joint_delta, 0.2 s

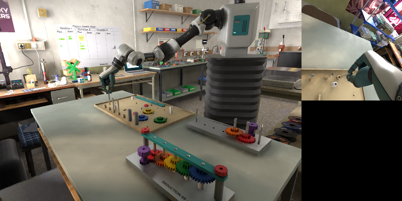R joints 19 52 64 19 -67 54, 414 -716 930, 0 0 -100, 36 -93 0, 0, tips 15 37 124, 17 53 125, 6 45 63, -10 43 56, -22 42 51. Torso joints 405. Base. Camera 1281 -322 1160, -94 -18 -30, -18 98 -3

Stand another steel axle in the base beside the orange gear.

R492527541525464507501t503516494i502484493m500500500r500500500l501499500 B500500500
